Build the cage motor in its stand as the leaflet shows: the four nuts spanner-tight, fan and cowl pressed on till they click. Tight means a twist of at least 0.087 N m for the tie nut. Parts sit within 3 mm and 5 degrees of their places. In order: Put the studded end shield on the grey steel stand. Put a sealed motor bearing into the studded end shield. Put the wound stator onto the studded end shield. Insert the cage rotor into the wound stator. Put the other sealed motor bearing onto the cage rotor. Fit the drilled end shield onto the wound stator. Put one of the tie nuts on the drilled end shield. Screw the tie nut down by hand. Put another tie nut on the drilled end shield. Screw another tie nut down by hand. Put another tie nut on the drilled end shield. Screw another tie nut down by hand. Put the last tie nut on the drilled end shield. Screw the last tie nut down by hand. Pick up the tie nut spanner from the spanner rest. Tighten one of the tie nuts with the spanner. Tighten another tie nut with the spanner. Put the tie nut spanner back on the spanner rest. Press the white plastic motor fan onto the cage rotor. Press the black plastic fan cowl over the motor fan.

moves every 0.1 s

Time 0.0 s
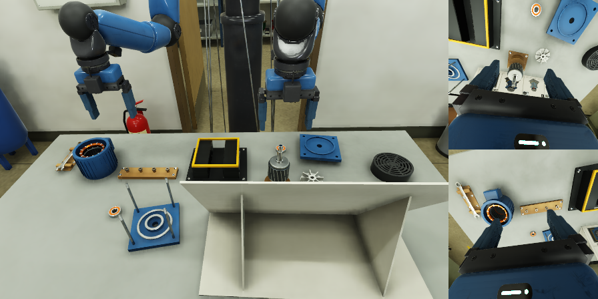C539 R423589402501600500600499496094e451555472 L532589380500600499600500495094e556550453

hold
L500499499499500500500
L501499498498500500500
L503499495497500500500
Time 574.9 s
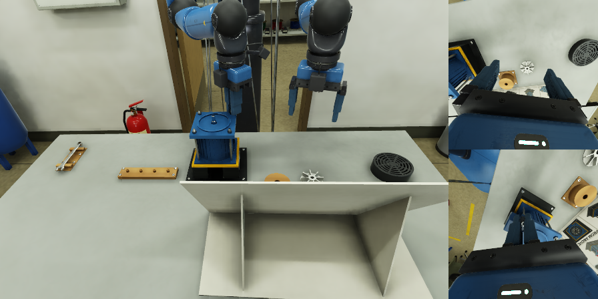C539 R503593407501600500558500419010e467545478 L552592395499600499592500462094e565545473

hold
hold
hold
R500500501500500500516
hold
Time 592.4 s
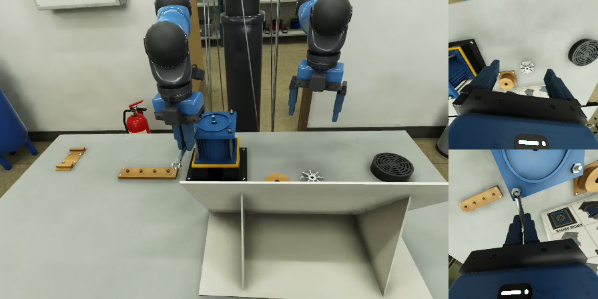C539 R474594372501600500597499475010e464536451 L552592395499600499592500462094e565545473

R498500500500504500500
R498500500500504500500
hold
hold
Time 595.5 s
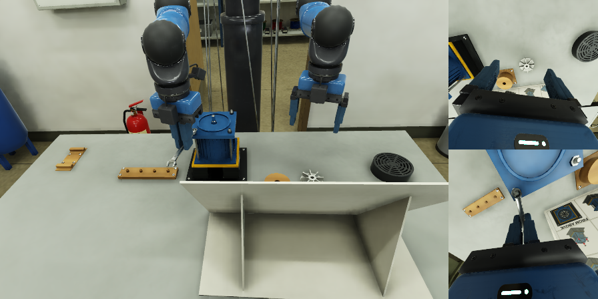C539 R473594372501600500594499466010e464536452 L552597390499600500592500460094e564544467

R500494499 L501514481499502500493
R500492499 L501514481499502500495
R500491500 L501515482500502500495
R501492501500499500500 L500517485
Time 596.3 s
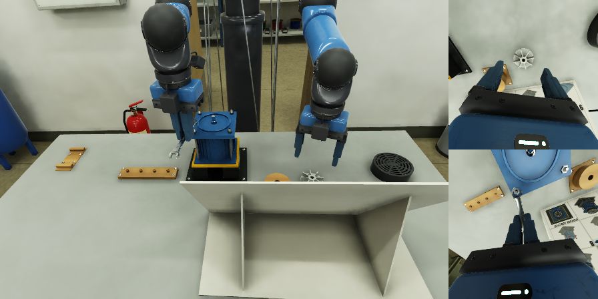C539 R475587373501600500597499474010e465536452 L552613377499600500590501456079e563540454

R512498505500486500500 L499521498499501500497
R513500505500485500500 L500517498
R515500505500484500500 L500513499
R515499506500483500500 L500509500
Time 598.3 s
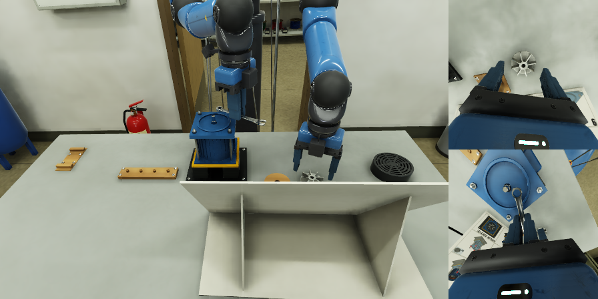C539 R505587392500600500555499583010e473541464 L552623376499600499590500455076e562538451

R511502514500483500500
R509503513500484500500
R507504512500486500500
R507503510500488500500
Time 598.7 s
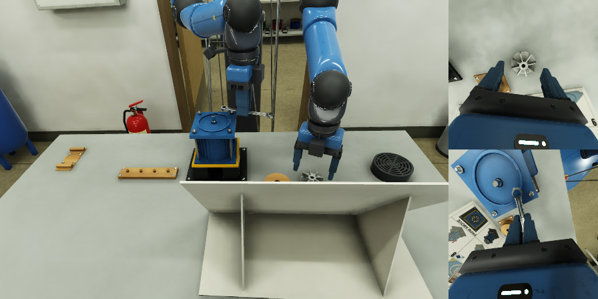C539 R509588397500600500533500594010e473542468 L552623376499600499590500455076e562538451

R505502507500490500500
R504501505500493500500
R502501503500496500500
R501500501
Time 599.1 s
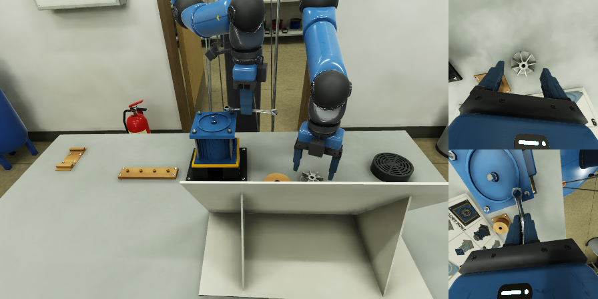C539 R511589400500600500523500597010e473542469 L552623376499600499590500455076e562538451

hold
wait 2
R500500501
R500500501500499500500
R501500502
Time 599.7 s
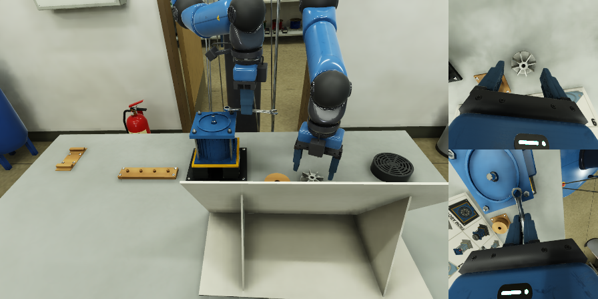C539 R511589400500600500521500598010e473542469 L552623376499600499590500455076e562538451

R503499503500499500500
R504500505500498500500
R505500506500498500500
R506501506500498500500
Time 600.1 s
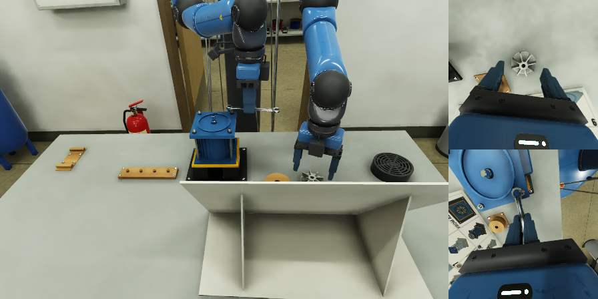C539 R513589402500600500519500598010e473543470 L552623376499600499590500455076e562538451

R505501506500498500500
R503503504500498499500
R502505502
R500506501
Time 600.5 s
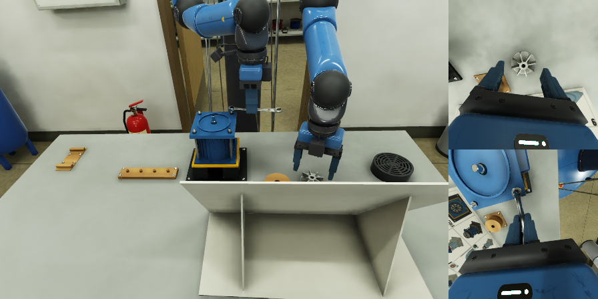C539 R514591403501600500516500599010e473543471 L552623376499600499590500455076e562538451

R499505501
R499503501
hold
R500500501
R500500500
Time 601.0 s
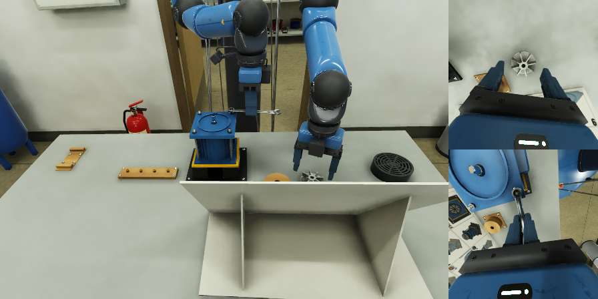C539 R514593404501600500516499599010e473543472 L552623376499600499590500455076e562538451

R500500500
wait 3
R500500500
R500501500
R500501500
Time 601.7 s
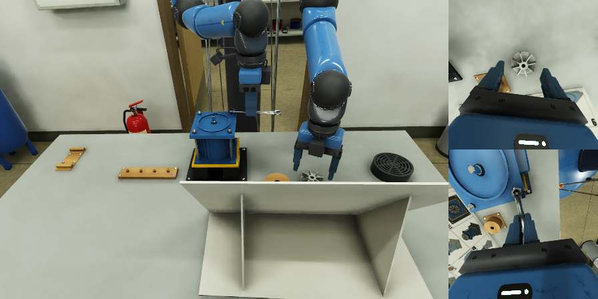C539 R514593404501600500516499599010e473543472 L552623376499600499590500455076e562538451

R500501500
R500502500
hold
hold
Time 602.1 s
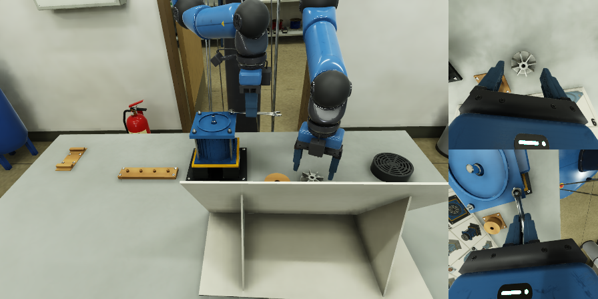C539 R514594404501600500516499599010e473543472 L552623376499600499590500455076e562538451

hold
R500500499
R500501499
R500501500
R500501500
R500501500
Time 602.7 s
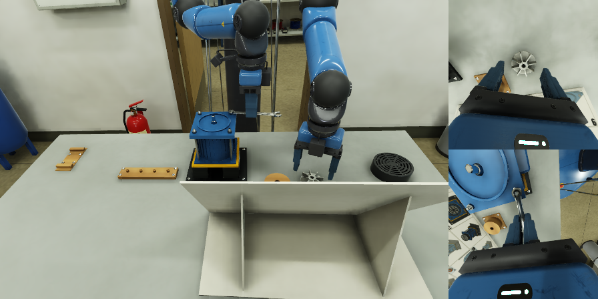C539 R514594404500600500517499599010e473543472 L552623376499600499590500455076e562538451

R500502500
hold
R500501500500500500500
hold
hold
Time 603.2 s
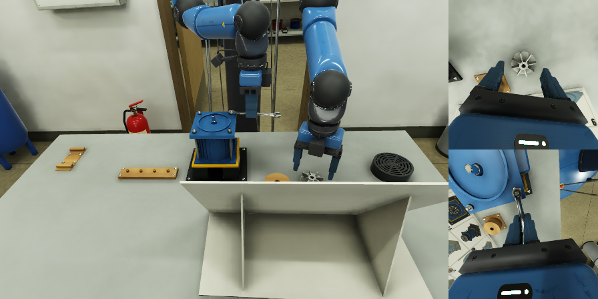C539 R514594404500600501517499599010e473543471 L552623376499600499590500455076e562538451

hold
R500501500500501500500
R500501499500502500500
R499500499500502499500
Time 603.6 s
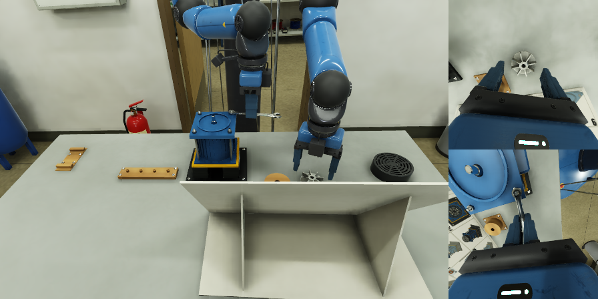C539 R514594403499600501519499598010e473543471 L552623376499600499590500455076e562538451

R499500499500503499500
hold
hold
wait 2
R499500500
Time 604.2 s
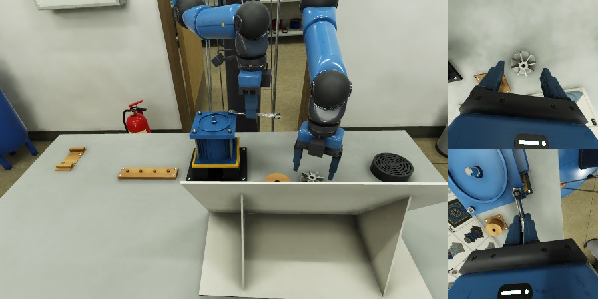C539 R514594403500600501521499598010e473543471 L552623376499600499590500455076e562538451

R499501499500501500500
R499501499500502500500
hold
R499500499500501499500
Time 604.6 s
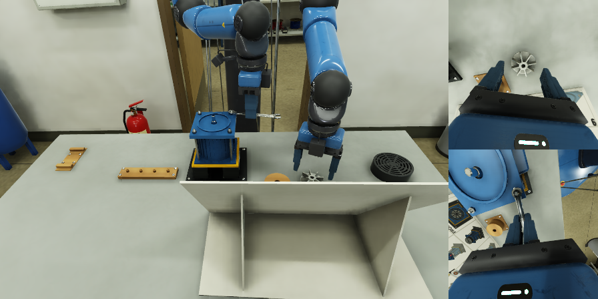C539 R514594403500600501523499597010e473543471 L552623376499600499590500455076e562538451

hold
hold
hold
hold
R499501500500501500500
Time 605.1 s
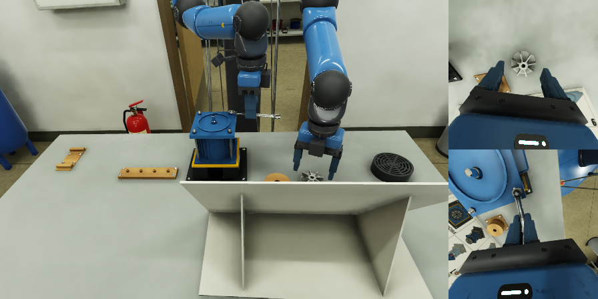C539 R514594403500600501523499597010e473543471 L552623376499600499590500455076e562538451

hold
R499501499500501500500
R499500499499502500500
hold
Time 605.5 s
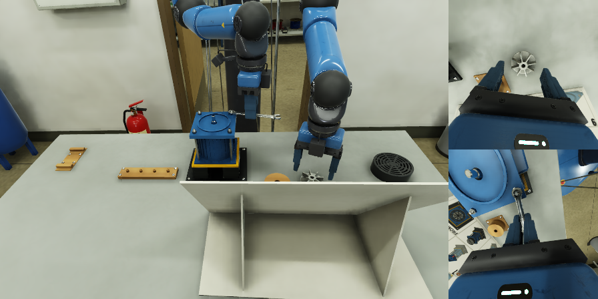C539 R514594402500600501526499597010e473543471 L552623376499600499590500455076e562538451

hold
R499501499500501500500
hold
R499501499500501500500
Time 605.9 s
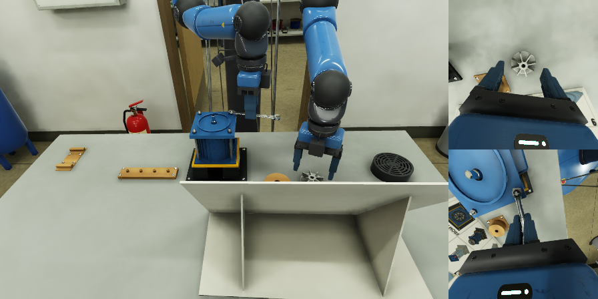C539 R514594402500600500527500596010e473543471 L552623376499600499590500455076e562538451

R499501498500502500500
hold
hold
hold
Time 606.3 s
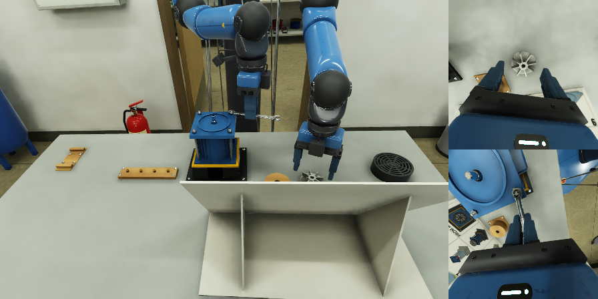C539 R514594402500600501529499596010e473542470 L552623376499600499590500455076e562538451

R499501499500500499500
R499501499500501499500
hold
R499501499500501500500
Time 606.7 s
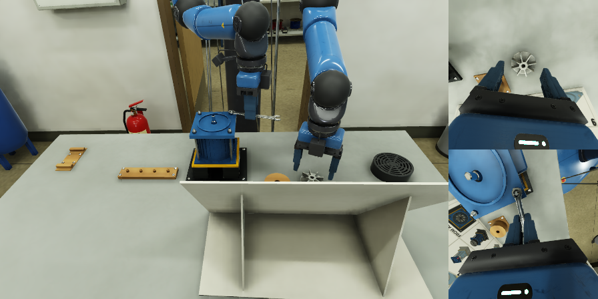C539 R514594402500600501530499595010e473542470 L552623376499600499590500455076e562538451

hold
hold
hold
R499500499499501500500
hold
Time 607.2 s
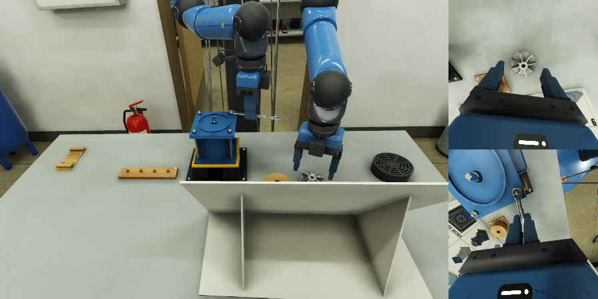C539 R514594402500600501531499595010e473542470 L552623376499600499590500455076e562538451

R499501499500501500500
hold
R499500500500501500500
hold
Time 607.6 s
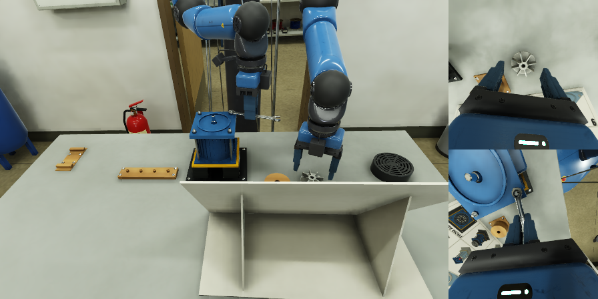C539 R514594402500600501532499595010e473542470 L552623376499600499590500455076e562538451

hold
hold
R499500499500501500500
R499500499500502500500
hold
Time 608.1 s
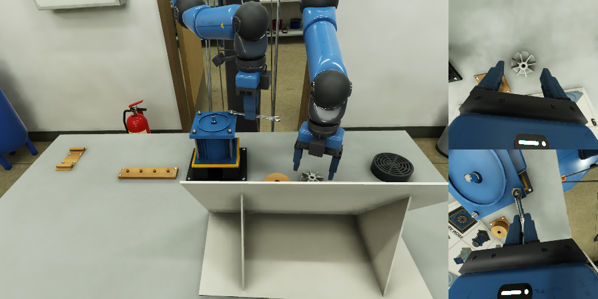C539 R514594401501600501533499594010e473542470 L552623376499600499590500455076e562538451

hold
R500501499
R499501499499501500500
R500501499499502500500
hold
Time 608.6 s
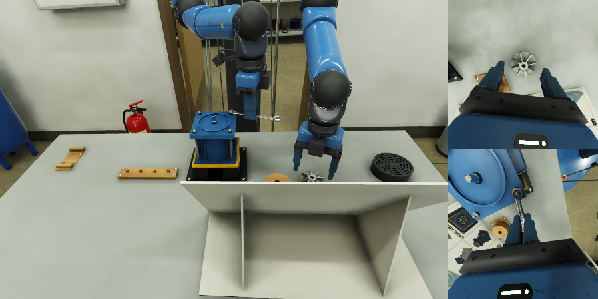C539 R514594401500600501534499594010e473542470 L552623376499600499590500455076e562538451

hold
hold
R500501499500502500500
hold
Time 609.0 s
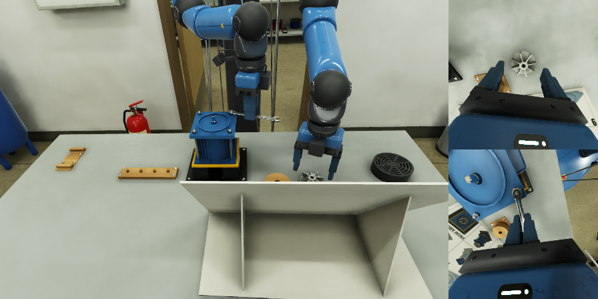C539 R514594401500600501535499594010e473542470 L552623376499600499590500455076e562538451

hold
R499501500
hold
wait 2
R500500499500501500500
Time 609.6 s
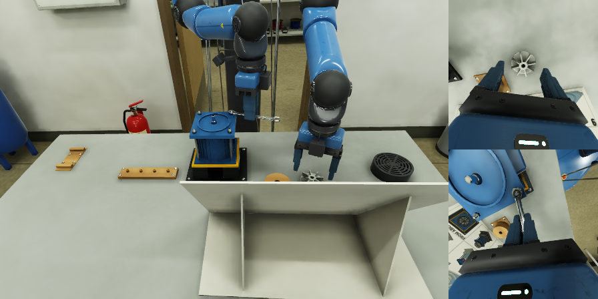C539 R513594401500600501536499593010e473542470 L552623376499600499590500455076e562538451

hold
R500500499499502500500
hold
R500500500
hold
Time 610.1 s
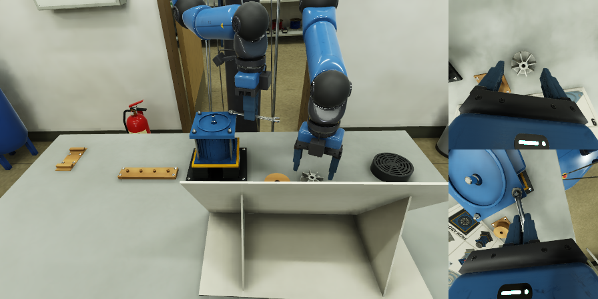C539 R513594401500600500537500593010e473542470 L552623376499600499590500455076e562538451

hold
R500500500500501500500
hold
R499499500500501500500
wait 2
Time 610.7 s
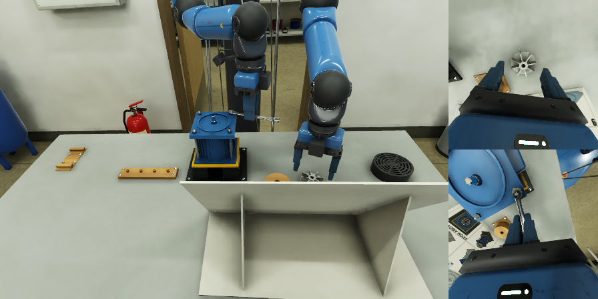C539 R513594401501600500538499593010e473542470 L552623376499600499590500455076e562538451

R499500499500502501500
hold
hold
R499500499500501500500
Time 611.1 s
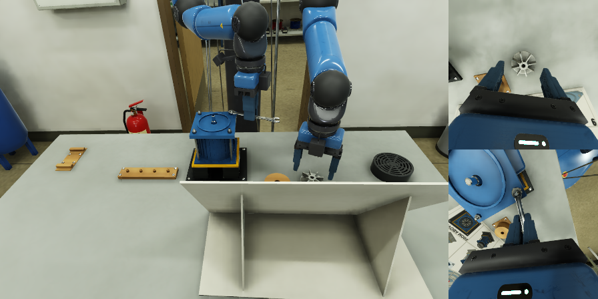C539 R513594401501600500539499592010e473542470 L552623376499600499590500455076e562538451

hold
hold
hold
R500500499500501501500
